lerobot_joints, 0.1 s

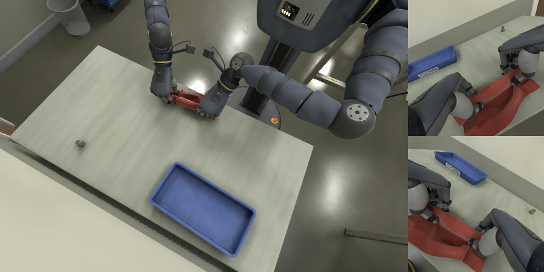R joints 33 67 -47 119 61 -50 34, 474 -230 894, -8 24 -97, 95 30 -1, 1, tips 18 32 124, 17 51 126, 6 45 63, -10 43 56, -22 42 51. L joints 79 6 -103 106 -146 77 -59, 450 -130 895, 1 -31 -95, -100 -5 1, 1, tips 17 -33 124, 16 -55 125, 7 -45 63, -10 -43 56, -22 -42 51. Torso joints 706. Camera 756 48 1536, -33 -16 -93, -54 84 5
{"right_j1.pos": 32.6, "right_j2.pos": 67.0, "right_j3.pos": -47.1, "right_j4.pos": 118.6, "right_j5.pos": 61.1, "right_j6.pos": -50.2, "right_j7.pos": 33.6, "right_grip.pos": 1, "right_thumb_x.pos": 17.7, "right_thumb_y.pos": 32.1, "right_thumb_z.pos": 123.7, "right_index_x.pos": 16.7, "right_index_y.pos": 51.1, "right_index_z.pos": 125.5, "right_middle_x.pos": 6.4, "right_middle_y.pos": 44.8, "right_middle_z.pos": 62.6, "right_ring_x.pos": -10.5, "right_ring_y.pos": 43.2, "right_ring_z.pos": 55.8, "right_little_x.pos": -22.0, "right_little_y.pos": 41.7, "right_little_z.pos": 51.0, "left_j1.pos": 79.0, "left_j2.pos": 6.0, "left_j3.pos": -103.5, "left_j4.pos": 106.4, "left_j5.pos": -146.1, "left_j6.pos": 77.5, "left_j7.pos": -59.5, "left_grip.pos": 1, "left_thumb_x.pos": 17.2, "left_thumb_y.pos": -33.3, "left_thumb_z.pos": 123.7, "left_index_x.pos": 16.5, "left_index_y.pos": -54.5, "left_index_z.pos": 124.8, "left_middle_x.pos": 6.7, "left_middle_y.pos": -44.7, "left_middle_z.pos": 62.9, "left_ring_x.pos": -10.1, "left_ring_y.pos": -42.8, "left_ring_z.pos": 56.1, "left_little_x.pos": -21.7, "left_little_y.pos": -41.5, "left_little_z.pos": 51.1, "t1.pos": 705.8}

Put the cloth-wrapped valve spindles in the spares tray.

{"right_j1.pos": 33.2, "right_j2.pos": 67.0, "right_j3.pos": -46.8, "right_j4.pos": 118.9, "right_j5.pos": 61.7, "right_j6.pos": -50.7, "right_j7.pos": 33.8, "right_grip.pos": 0, "right_thumb_x.pos": 19.2, "right_thumb_y.pos": 65.5, "right_thumb_z.pos": 108.9, "right_index_x.pos": 23.8, "right_index_y.pos": 16.0, "right_index_z.pos": 104.2, "right_middle_x.pos": 6.5, "right_middle_y.pos": 44.1, "right_middle_z.pos": 63.2, "right_ring_x.pos": -10.6, "right_ring_y.pos": 43.5, "right_ring_z.pos": 55.5, "right_little_x.pos": -21.3, "right_little_y.pos": 40.9, "right_little_z.pos": 51.6, "left_j1.pos": 78.7, "left_j2.pos": 5.9, "left_j3.pos": -103.8, "left_j4.pos": 106.0, "left_j5.pos": -146.3, "left_j6.pos": 77.3, "left_j7.pos": -59.5, "left_grip.pos": 0, "left_thumb_x.pos": 19.1, "left_thumb_y.pos": -66.3, "left_thumb_z.pos": 108.7, "left_index_x.pos": 22.4, "left_index_y.pos": -23.9, "left_index_z.pos": 107.7, "left_middle_x.pos": 6.7, "left_middle_y.pos": -44.2, "left_middle_z.pos": 63.3, "left_ring_x.pos": -10.0, "left_ring_y.pos": -42.4, "left_ring_z.pos": 56.0, "left_little_x.pos": -21.3, "left_little_y.pos": -41.5, "left_little_z.pos": 51.3, "t1.pos": 705.8}
